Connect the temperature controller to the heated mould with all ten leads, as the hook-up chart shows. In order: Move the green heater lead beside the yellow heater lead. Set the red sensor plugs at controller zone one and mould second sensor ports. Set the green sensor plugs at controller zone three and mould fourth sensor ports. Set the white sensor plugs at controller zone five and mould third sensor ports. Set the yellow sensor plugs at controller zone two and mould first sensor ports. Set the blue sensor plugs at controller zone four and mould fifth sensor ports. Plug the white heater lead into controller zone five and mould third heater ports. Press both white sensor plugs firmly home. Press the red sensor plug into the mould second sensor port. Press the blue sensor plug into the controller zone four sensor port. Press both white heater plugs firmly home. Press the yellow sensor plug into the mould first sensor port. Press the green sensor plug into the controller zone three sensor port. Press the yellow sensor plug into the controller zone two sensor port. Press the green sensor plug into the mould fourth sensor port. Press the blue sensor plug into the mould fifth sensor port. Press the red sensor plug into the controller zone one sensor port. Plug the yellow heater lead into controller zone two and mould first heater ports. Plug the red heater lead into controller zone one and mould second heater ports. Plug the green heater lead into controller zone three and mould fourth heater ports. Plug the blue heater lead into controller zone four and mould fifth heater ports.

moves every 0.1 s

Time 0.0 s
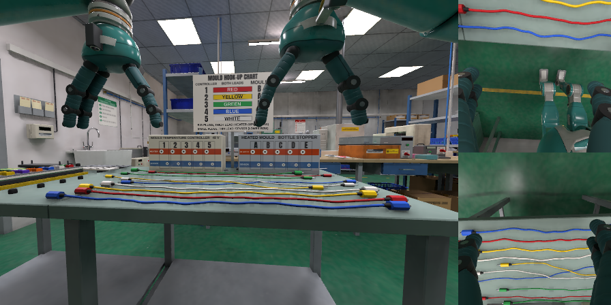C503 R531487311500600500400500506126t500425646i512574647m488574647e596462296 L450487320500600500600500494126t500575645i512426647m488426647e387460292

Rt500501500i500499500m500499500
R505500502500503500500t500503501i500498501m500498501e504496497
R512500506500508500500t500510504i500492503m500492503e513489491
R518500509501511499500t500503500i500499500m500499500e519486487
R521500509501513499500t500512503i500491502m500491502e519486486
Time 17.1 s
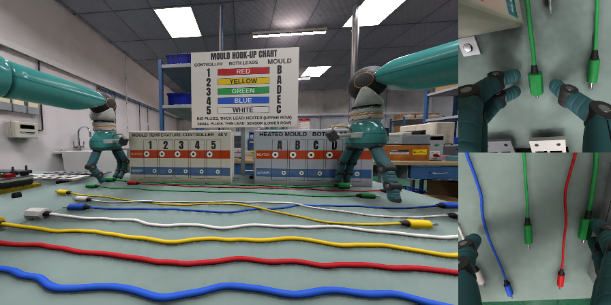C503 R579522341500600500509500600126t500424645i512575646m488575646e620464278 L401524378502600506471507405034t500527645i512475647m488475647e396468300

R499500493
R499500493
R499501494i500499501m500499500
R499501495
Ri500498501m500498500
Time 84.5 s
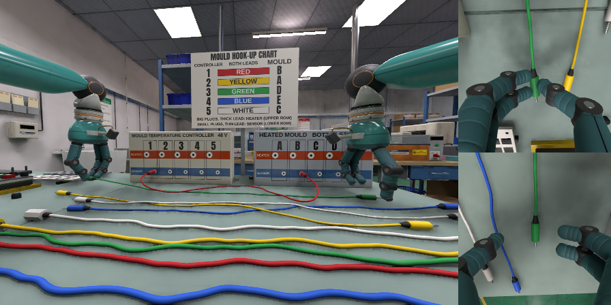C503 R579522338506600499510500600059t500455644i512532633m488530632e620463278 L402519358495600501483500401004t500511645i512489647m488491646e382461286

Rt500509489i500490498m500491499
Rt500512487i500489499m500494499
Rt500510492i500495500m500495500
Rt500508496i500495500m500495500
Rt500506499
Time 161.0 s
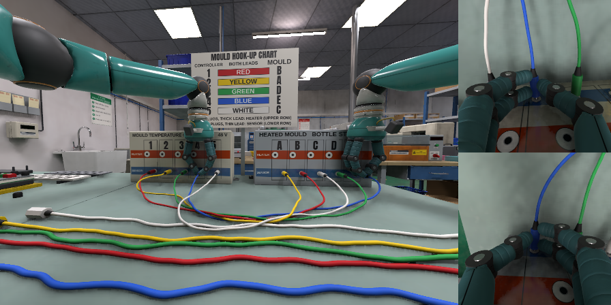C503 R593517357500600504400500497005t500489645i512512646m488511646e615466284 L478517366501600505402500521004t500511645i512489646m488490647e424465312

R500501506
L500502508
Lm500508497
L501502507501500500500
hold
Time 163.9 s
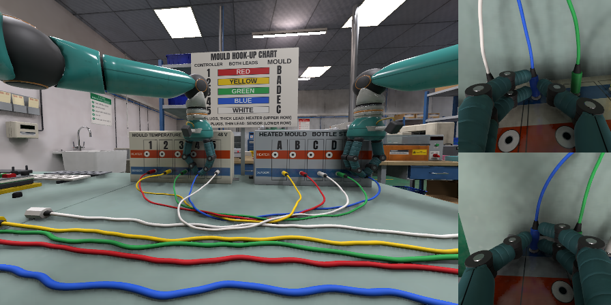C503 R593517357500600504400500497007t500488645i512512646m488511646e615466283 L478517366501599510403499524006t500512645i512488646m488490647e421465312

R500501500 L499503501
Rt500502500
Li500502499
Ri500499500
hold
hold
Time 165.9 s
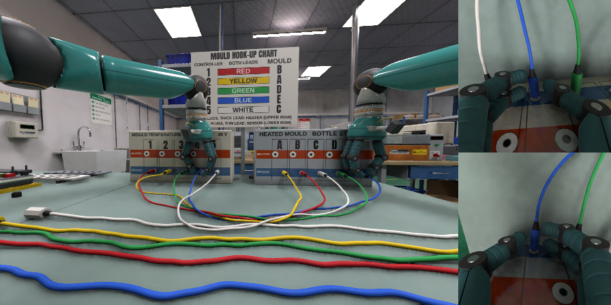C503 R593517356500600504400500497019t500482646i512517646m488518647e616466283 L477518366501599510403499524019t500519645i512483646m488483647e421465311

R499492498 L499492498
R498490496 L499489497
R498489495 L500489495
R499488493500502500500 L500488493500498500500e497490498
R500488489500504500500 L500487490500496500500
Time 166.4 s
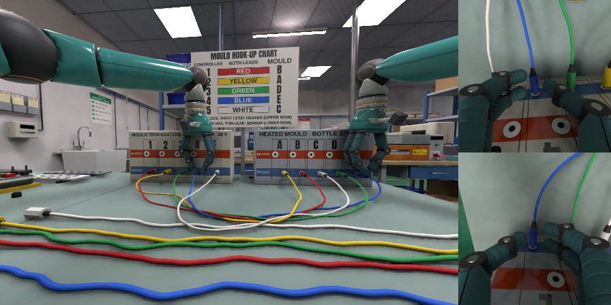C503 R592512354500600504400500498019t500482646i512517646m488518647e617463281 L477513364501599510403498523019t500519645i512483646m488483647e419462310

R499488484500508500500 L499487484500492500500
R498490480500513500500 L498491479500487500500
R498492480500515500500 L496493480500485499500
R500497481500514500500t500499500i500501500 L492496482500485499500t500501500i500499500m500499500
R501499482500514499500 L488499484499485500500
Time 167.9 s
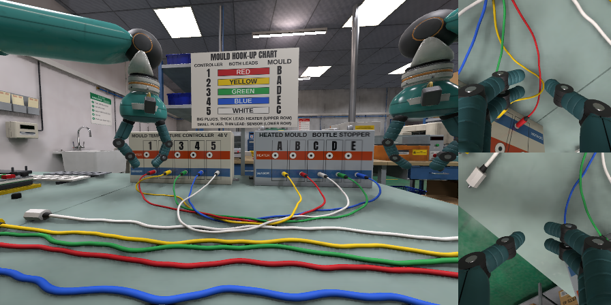C503 R595507327505600504427501568023t500479646i512519647m488519647e630457260 L452508339495599509415500447023t500521646i512480646m488480647e391456294

R502502482500517500500 L480501484500483500500
R502503481500518500500 L480502484499482500500
R502504480500518499500 L480504484499481500500
R501505481500517499500 L480504483500482500500
R501505482500517500500 L481504483500482500500
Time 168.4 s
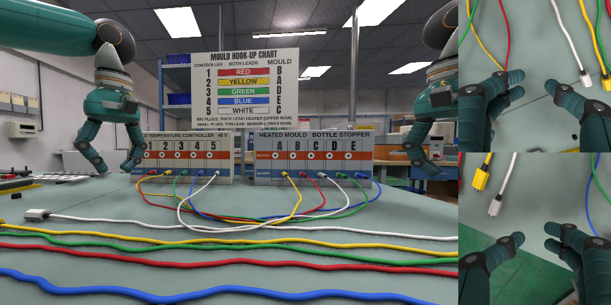C503 R596509315508600503456501590023t500479646i512519647m488519647e633455252 L440509329492600506441500420023t500521646i512480646m488480647e382455285

R502506483500517500500 L481506484499483499500
R502506484500516500500 L480508485499484499500
R502507485500514500500 L481508486500485500500
R502507486500513500500 L483507487500487500500
R502507487500511500500 L485506489500489500500
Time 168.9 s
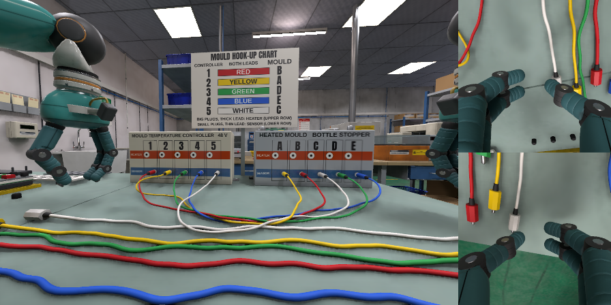C503 R597512307508600501483501599023t500479646i512519647m488519647e635453245 L430513321492600504466501406023t500521646i512480646m488480647e374455275

R501506488500509500500 L487507490500490500500
R501506489500508500500 L488507490500492500500
R501507490500507500500 L489507491499493500500
R501507491500505500500 L491508493499495500500
R502508492500504500500 L492508495500496500500
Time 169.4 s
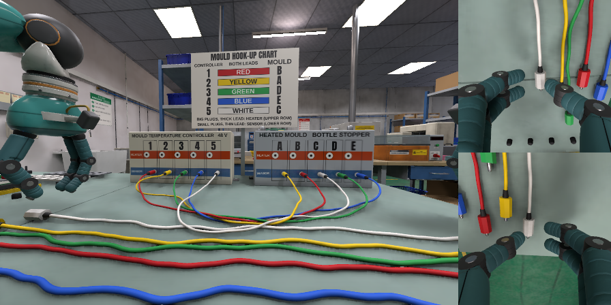C503 R597515302508600500497500600023t500479646i512519647m488519647e636452240 L424516316492600502480500402023t500521646i512480646m488480647e371454268

R502508494500504500500 L493508495500496500500
R501508495500503500500 L494507495500497500500
R500505498 L496504497500498500500
hold
R500500500 L500501500
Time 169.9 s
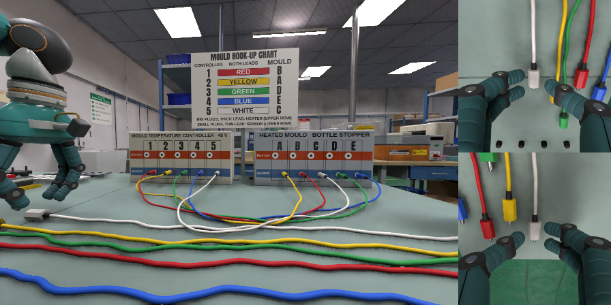C503 R598519299509600500502500600023t500479646i512519647m488519647e636452239 L421519314492600502485500401023t500521646i512480646m488480647e369454265

hold
hold
hold
R500506500 L500504500
R500511500 L500509500
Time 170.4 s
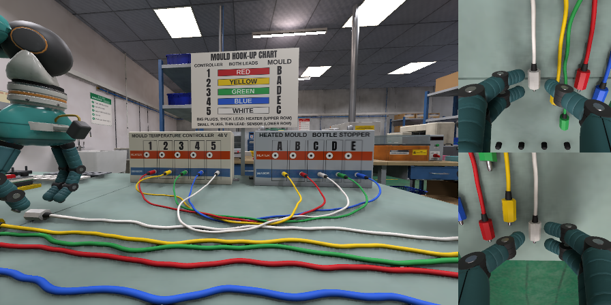C503 R598520299509600499502500600023t500479646i512519647m488519647e636452239 L421521314492600501485500401023t500521646i512480646m488480647e369454265

R499512500 L501511500
R499510501 L501509500
R499509501 L500508500
R499508500 L500507499
R500506500 L500505500
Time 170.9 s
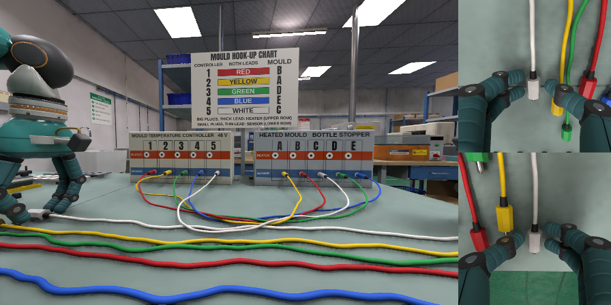C503 R597526299509600499502500600023t500479646i512519647m488519647e636453240 L421525314492600501485500401023t500521646i512480646m488480647e369455266

R500504500
hold
Ri500501501
hold
Rt500499500i500502501
Rt500505500i500497501m500495500 Lt500496500i500504500m500505500
Ri500496501m500494500 Lt500495500i500505500m500506500
Rt500506500 Lt500495500m500506500
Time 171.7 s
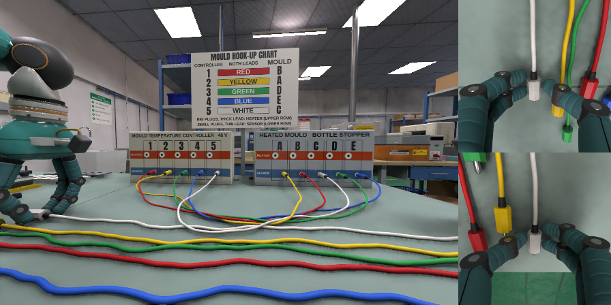C503 R597526299508600500502500600016t500483646i512517647m488516647e636453240 L421526314492600501485500401016t500517646i512484647m488484647e369455266

Rt500506500i500495500m500494500 Lt500495500i500505500m500506500
Rt500501500i500494500m500499500 Lt500499500i500505500m500501499
Rm500499499 Li500505500m500501499
Rt500503499i500499500m500497499 L500501500t500495498i500502499m500505498
Rt500510496i500496498m500492497 Lt500488495i500505497m500510497
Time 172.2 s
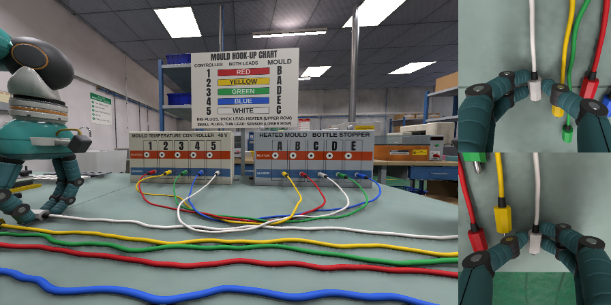C503 R597526299508600500502500600013t500484646i512514647m488515647e636453240 L421526314492600502485500401012t500516646i512487647m488486647e369455266

Rt500516493i500491496m500488496 Lt500485494i500508496m500511496
Rt500519491i500487495m500484494 Lt500487495
Ri500487495 Lm500511496
Lt500488495i500509497m500512496
Lt500487495
hold
Lt500487494i500509496
L501500500t500486494i500510496m500513495
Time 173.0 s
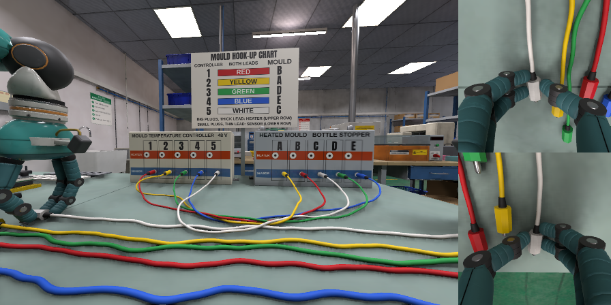C503 R597526299509600500502500600010t500487645i512513646m488514647e636454240 L421526314492600501485500401010t500514645i512487646m488486647e369456266

R500498499 L501496500
R500494499 L500492500
R500490500 L499490500t500485494m500514495
R501488500 L500489500t500485493
R501486501 L500486501
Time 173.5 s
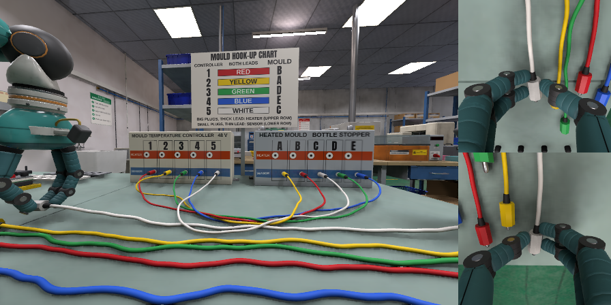C503 R598521299508600500501500600010t500487645i512513646m488514647e636453239 L421521314492600501485500401010t500514645i512487646m488486647e369455265

R500486502 L500485502t500484493i500511495m500515494
R500490501500500499500 L500490501
Li500512495
R500500500
hold
hold
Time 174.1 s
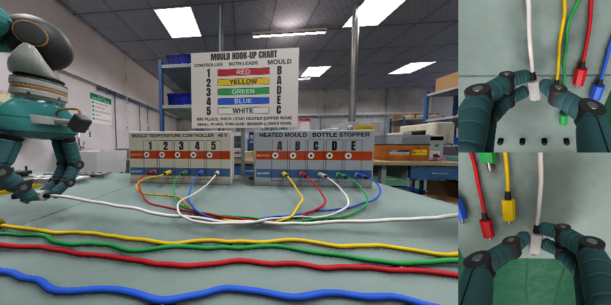C503 R598518300509600500501500600010t500487645i512513646m488514647e636452240 L421517314492600501485500401010t500514645i512488646m488486647e369454265

R496495500500496500500 L506495501500504500500
R491489501500492500500 L513489502500508500500
R489486503500490500500 L516486502500510500500e507497512
R490485504500489500500 L517486502500511500500e508496513
R489485505500488500500 L517486502500512500500
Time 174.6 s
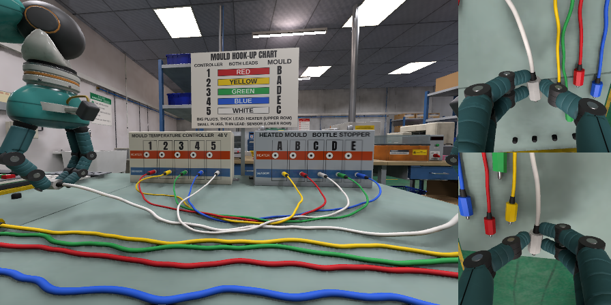C503 R594513300509600501488500599010t500487645i512513646m488514647e635452242 L427512315492600503472500404009t500514645i512488646m488486647e372453270

R488484505500488500500 L518487501500512500500
R487485507499488500500e497498512 L519487503499512500500
R487485508499487500500e495498515 L520486505499513500500
R487485508500486500500 L520487506500514500500
R487487507500486500500 L520488506500514500500
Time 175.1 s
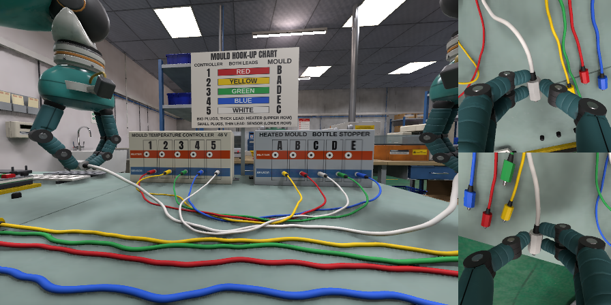C503 R587504304509600503464501593010t500487645i512513646m488514647e633452249 L438505317492600504449500414009t500514645i512488646m488486647e377453278

R487490507500486501500 L520490506500514500500e514497517
R486494508500486501500 L521493507500515500500e514497516
R486496509500485500500 L522496508500516500500
R485497511500485500500 L523497509500516500500
R484497514500485500500 L524498511500515500500
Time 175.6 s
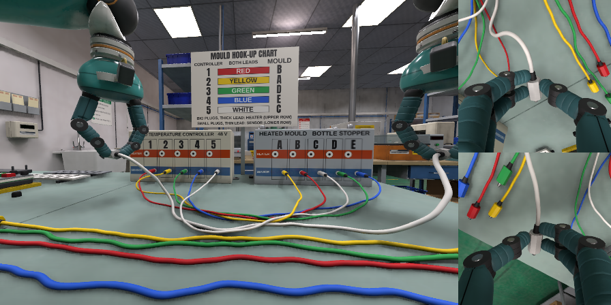C503 R579500309507600505440500580010t500487645i512513646m488514647e631453258 L449500321494600506427499432009t500514645i512488646m488487647e385452288

R485499516500484500500 L525500513500516500500
R485500519500484500500 L526500515500517500500
R485500520500484500500 L527499516500516500500
R485500521500483500500 L526500518500516500500
R485500522500483500500e487501520 L525500519500517500500
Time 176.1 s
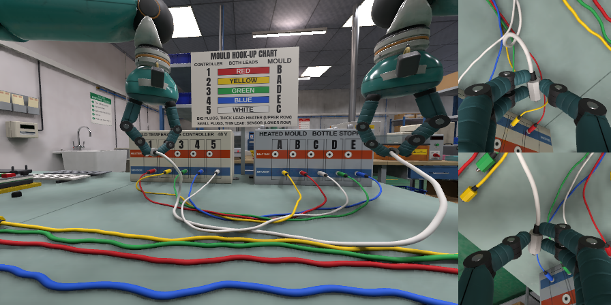C503 R571500319506600506419501558010t500487645i512513646m488514647e625455269 L463500330495600507410499456009t500514645i512488646m488486647e398454299

R485500522500484500500 L523500519501517500500
R487499522501484500500 L522500520501516500500
R488500522501484500500 L521500521500516500500
R489500522500484500500 L519500521500517500500
R490500523500484500500 L516500521500517500500
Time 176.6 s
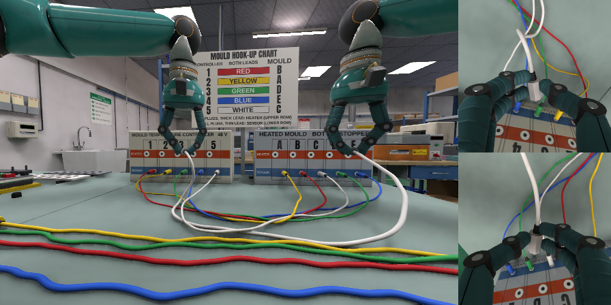C503 R564500331504600507405501531010t500487645i512513646m488514647e617457279 L475500341497600508401498486009t500514645i512488646m488486647e410456306

R490500524501483500500 L514500522501517499500e517500507
R492502525501482500500 L513502524501518499500e517499506
R495504527500482500500 L511504525500518500500
R496505526500485500500 L509506524500515500500
R497505524500489500500 L508505522501512500500
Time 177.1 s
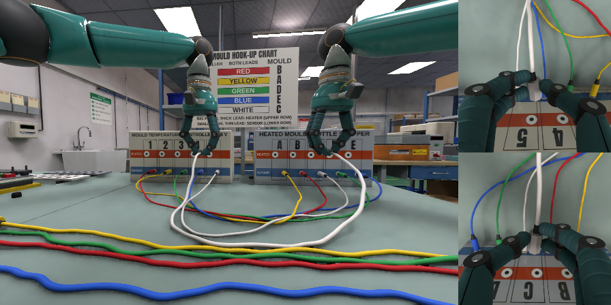C503 R560501345501600508400501500010t500487645i512513646m488514647e609460287 L482502353500600508402499518009t500514645i512488646m488486647e419457310

R499504518501494500500 L504504517501507500500
R501503513501498500500 L502502513
R501502511 L501502510
R500502510 L502503509
R500502508 L501503507
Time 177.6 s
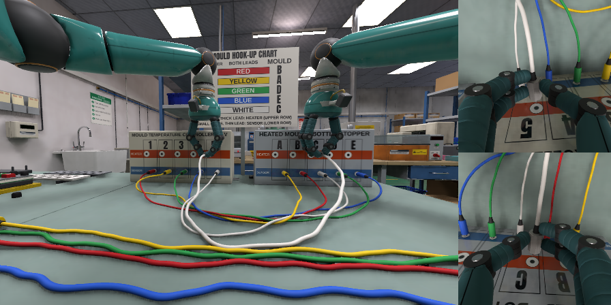C503 R560503353500600508400501495010t500487645i512513646m488514647e605461291 L483503361501600508403499524009t500514645i512488646m488486647e425458311

R501502506 L500502505
R501501504 L500501504
R501501502 L500501503
hold
hold
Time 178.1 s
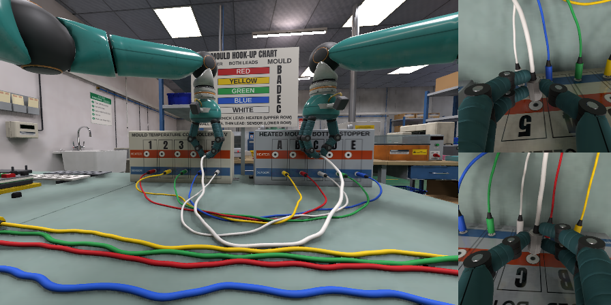C503 R560503355501600509400501495010t500487645i512513646m488514647e604461292 L483504363501600509403499524009t500514645i512488646m488486647e426458311

R500500500
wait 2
R501500502 L500499500
R501500503 L501498500
R501500503 L501498501499500500500
R500501503
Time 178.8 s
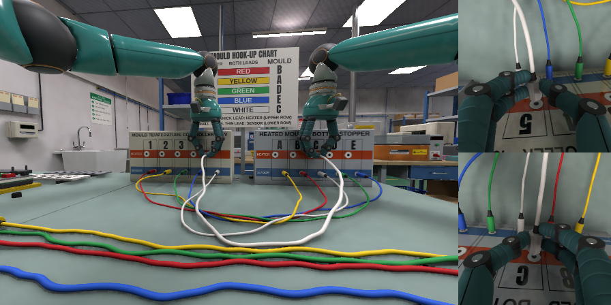C503 R561504356501600509400501495010t500487645i512513646m488514647e604461292 L484504363501600508403499524009t500514645i512488646m488486647e426458312

R500501503 L500499502
R500500502 L500499503
R500500502 L500500503
R500500502 L500500503
R501500502
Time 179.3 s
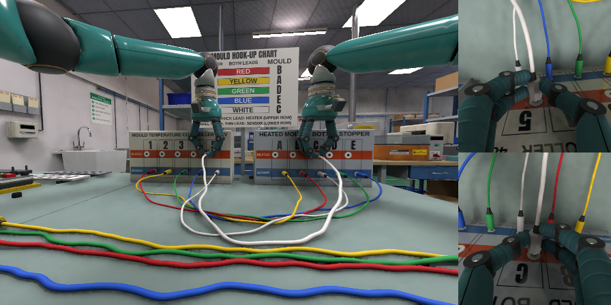C503 R561504357501600509400501495010t500487645i512513646m488514647e603462293 L484503364501600508403499524009t500514645i512488646m488486647e427458312

hold
hold
R500500503t500519491i500487494m500483493 L500501502t500482491i500513494m500517492
R500501504t500521490i500485494m500482492 L501501503t500480490i500514494m500518492
R500501504m500481492 L500501503i500515494
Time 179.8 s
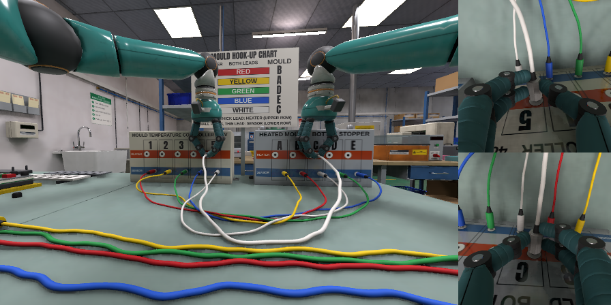C503 R561504358501600508400501495010t500487645i512513646m488514647e602462293 L484503364501600508403499524009t500513645i512488646m488487647e428458312

R500500504 L500501504m500518492
R501500505 L500501505
L500501505
R500500505 L500501505
R500500505500500500500
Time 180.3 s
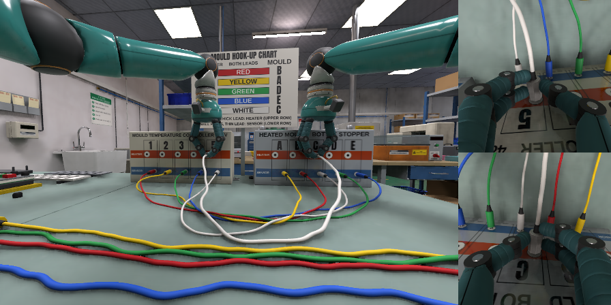C503 R561504359501600508400501495009t500487645i512513646m488514647e601462294 L484504365501600507403499524009t500513645i512488646m488487647e429458312

L500501505
hold
hold
L501501506t500477488i500517492m500521491
Lt500475486i500519491m500522489
L501501507m500523489
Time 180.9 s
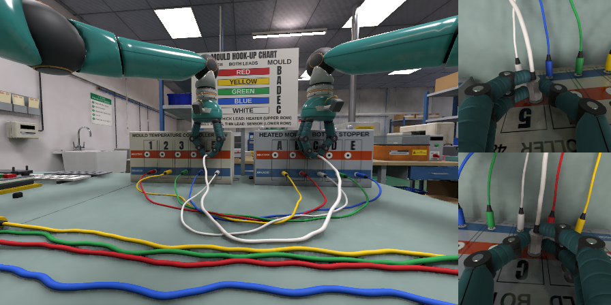C503 R561504359501600508400501495009t500487645i512513646m488514647e601462294 L484503366500600507403499524009t500513645i512488646m488487647e429458313

hold
hold
L500501505
hold
hold
R501500506t500524487i500482492m500479490
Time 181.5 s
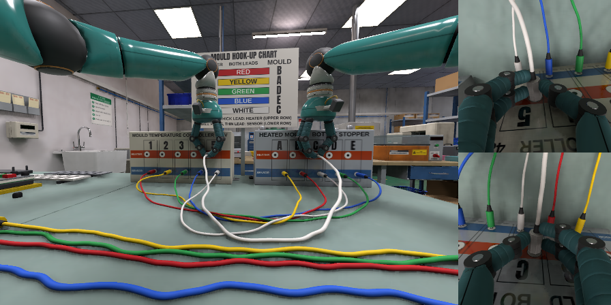C503 R561504359501600508400501495009t500487645i512513646m488514647e601462294 L484504366500600507403499524009t500513644i512488646m488487647e430458313

R501500507t500526486i500481491m500477490
R501500507501500500500i500480491 L500501505
R501501507m500477489
Rt500526485 L501500506
R500501506m500476489
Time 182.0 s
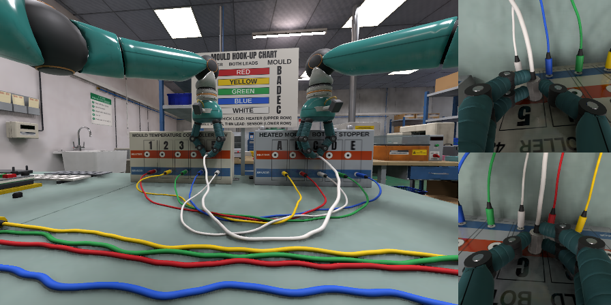C503 R561504360501600508400501494009t500488645i512513646m488514647e601462295 L484504367500600507403499524009t500513644i512488646m488487647e430459313

hold
hold
hold
R500500503t500524487i500482492m500478490 L501501503t500477488i500518492m500521490
R500500501t500518491i500487494m500483493 L501501501t500483492i500513494m500516493
Rt500514494i500490496m500486495 Lt500487495i500509496m500513495
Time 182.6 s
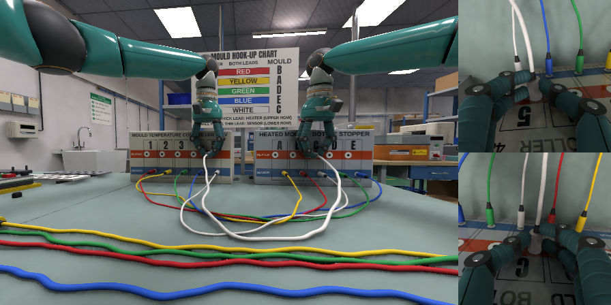C503 R561504359501600508400501494009t500488645i512513646m488515647e601462294 L484504366500600507403499524009t500513645i512488646m488487647e430458312

Rt500511496i500492497m500489496 Lt500490496i500507497m500510496
Rt500509497i500494498m500490497 Lt500492497i500506498m500509497
Rt500507497i500495498m500491497 Lt500493497i500504498m500508497
Rt500506498i500496499m500493498 Lt500495498i500503499m500507498
R500500501i500497499 L500501500t500495499m500506498
R500500500t500505498 Lt500496499i500503499
R500500499m500494498 L500501499i500502499
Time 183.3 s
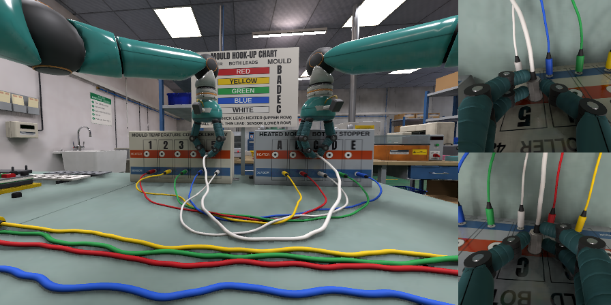C503 R561503359501600508400501495011t500486646i512514647m488515648e601462294 L484504366501600508403499524011t500515645i512487646m488486647e429458312

Lm500505498
R500500499t500505498i500497499 L500501499
hold
Lt500496499
Rt500504499
Ri500498499 Lt500497499i500501500m500504499
Rt500501499i500500499m500497498 Lt500499500m500501500
Rt500496500i500504500m500502499 Lt500501500i500499500m500499500
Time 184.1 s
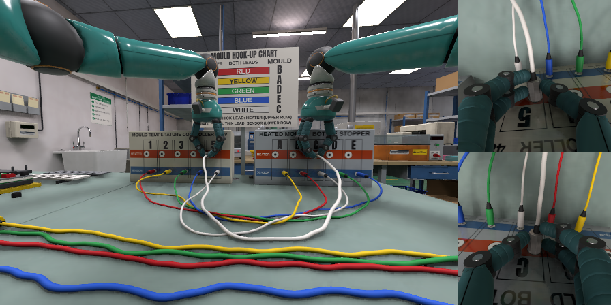C503 R561503359501600508400501495012t500486646i512514647m488515648e601462293 L484504366501600508403499524012t500515646i512487646m488486647e429458312

Rt500493500i500507500m500505499 Lt500502500i500498500m500498500
R500500499t500492500m500505499 Lt500503500i500496500m500497500
Rt500495500m500504500 Lt500504500i500495500m500495500
Lt500506499i500495500m500494499
Lt500504499i500496500m500496499
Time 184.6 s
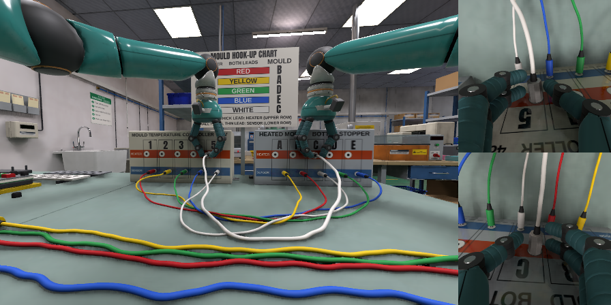C503 R561503359501600508400501495026t500478646i512521647m488521647e601462293 L484504365501600508403499524021t500520646i512482646m488481647e429459312

Lt500502500
hold
Li500499500
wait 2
R499505500500500498500 L499504499501499498500
R499510500501500496500e498499501 L499509499501499496500
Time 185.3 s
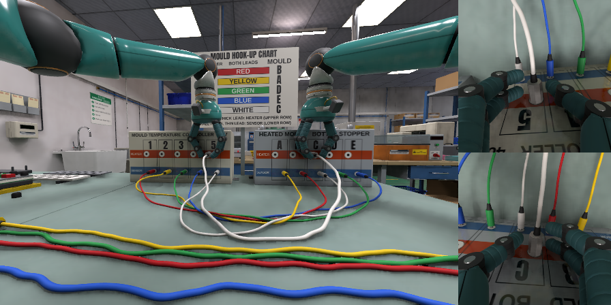C503 R561505359503600508400503495026t500478646i512521647m488521647e601462294 L484505365502600508403500523026t500522646i512479646m488479647e428459312

R500513500501501495500 L500512500500499494500
R502514499501501495500t500501500i500499500m500499500 L502512500500499493500t500499500
R506517497501501493500 L506515498501498492500m500501500
R508512497501501492500 L509512497501498490500m500501500
R509511498501501492500t500504498i500497499m500497499 L510512496501498490500t500496498i500503499m500503499
